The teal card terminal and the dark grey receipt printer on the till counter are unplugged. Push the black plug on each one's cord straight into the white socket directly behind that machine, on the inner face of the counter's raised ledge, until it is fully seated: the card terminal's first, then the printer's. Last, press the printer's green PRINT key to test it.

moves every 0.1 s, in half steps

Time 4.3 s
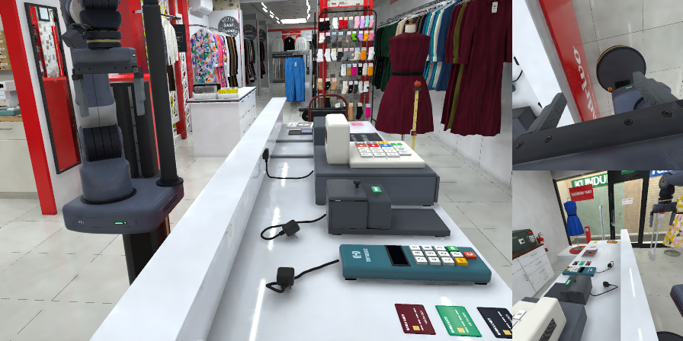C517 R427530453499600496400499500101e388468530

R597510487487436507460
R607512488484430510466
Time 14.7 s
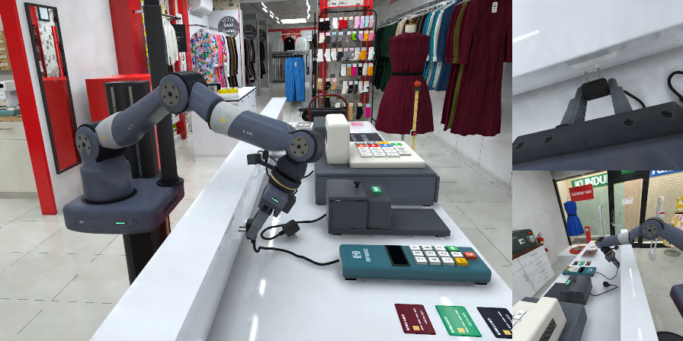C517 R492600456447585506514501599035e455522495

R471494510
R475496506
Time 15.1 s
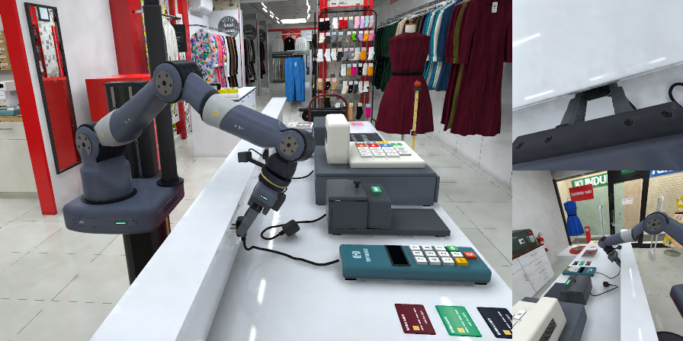C517 R487600458447584506514502599035e452516495

R476500504
R473500504
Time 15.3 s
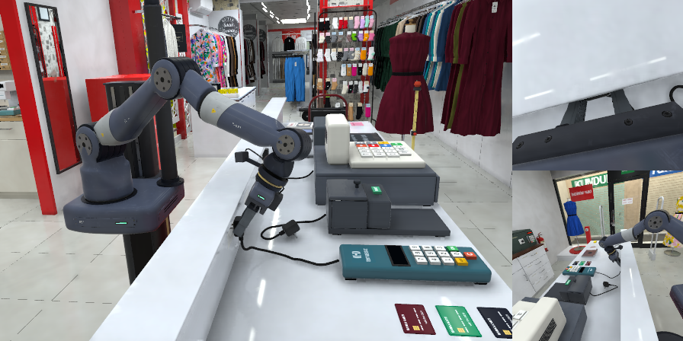C517 R486600458447585506514502599035e451514496

R473500504
R468502505
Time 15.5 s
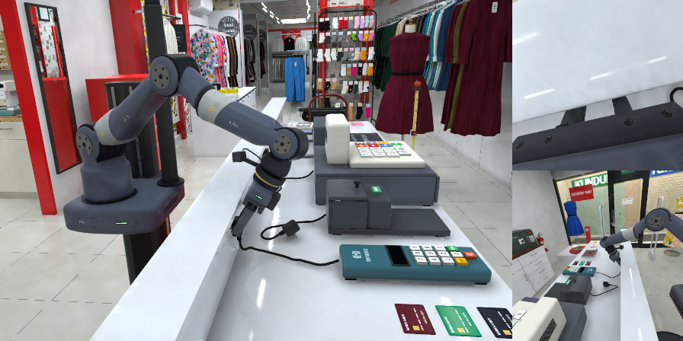C517 R485600458448585506513502599035e450512496

R469502506501502506500
hold
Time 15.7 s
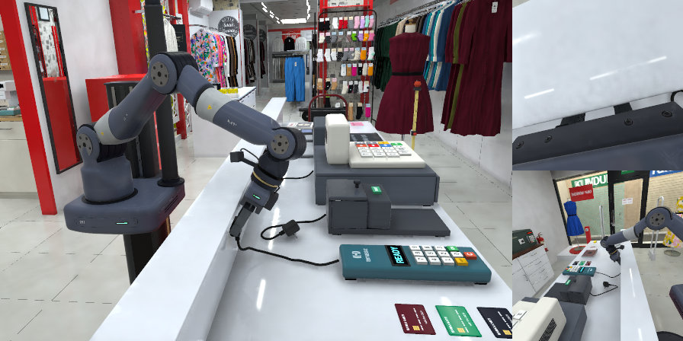C517 R484600458448585506514502599035e449511496

R478502505
hold
hold
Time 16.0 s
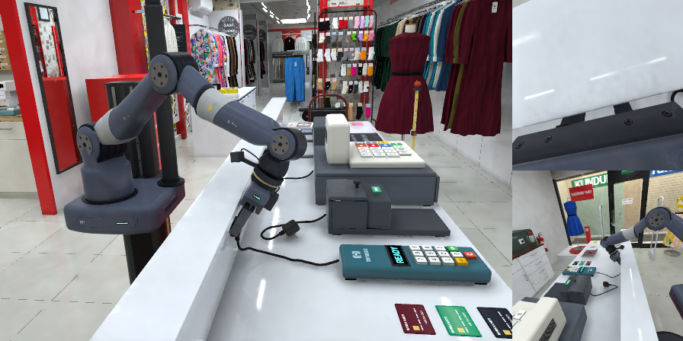C517 R484600458448585506514502599035e449511496

R486500504
R493500502
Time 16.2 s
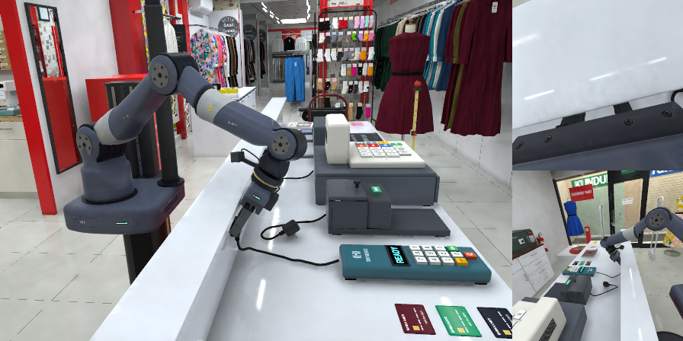C517 R484600458447585506514502599035e450512496

R499498502
R502498501
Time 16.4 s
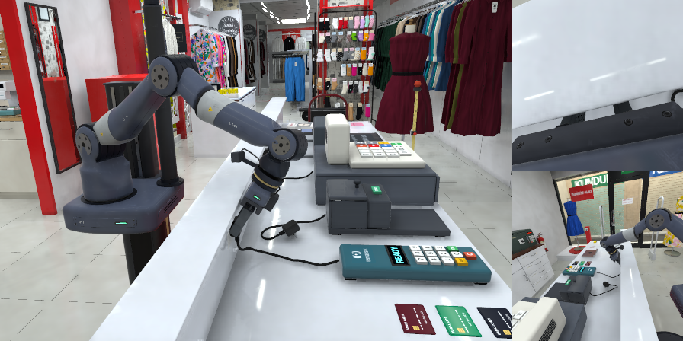C517 R484600458447585506514501599035e450513496

R503498502
hold
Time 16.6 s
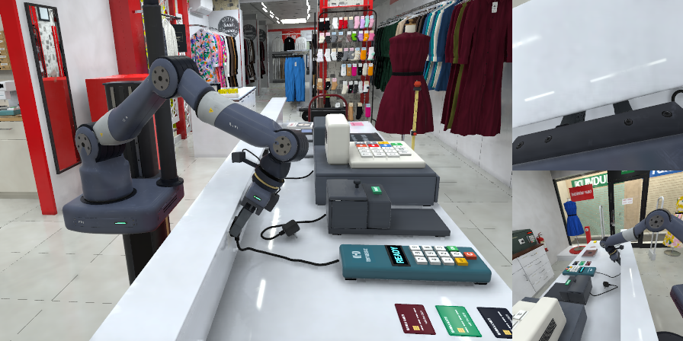C517 R484600458446584506514502599035e450513496

R504498501
hold
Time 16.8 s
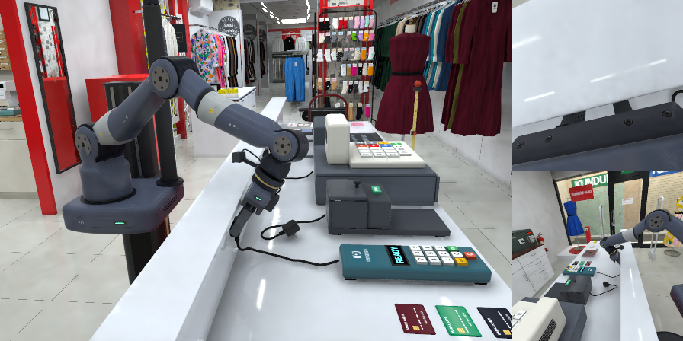C517 R484600458446584506514502599035e451514496

hold
R504498501500500500523
hold
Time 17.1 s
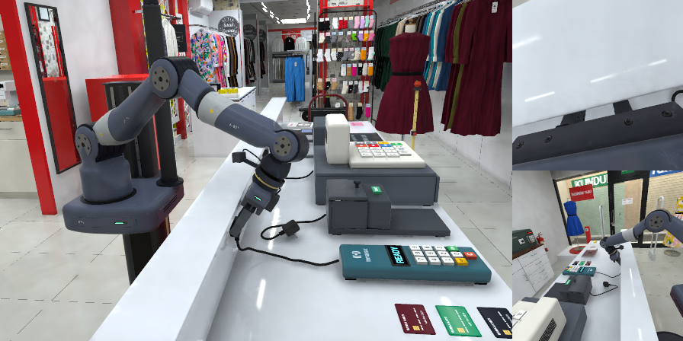C517 R484600458446584506514501599039e451514496

hold
hold
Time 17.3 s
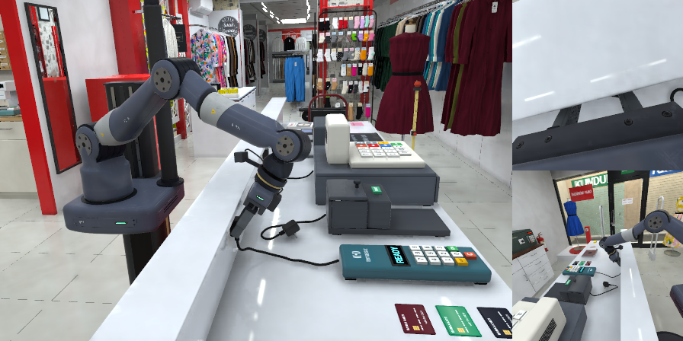C517 R485600458446584506514501599057e451514496

hold
hold
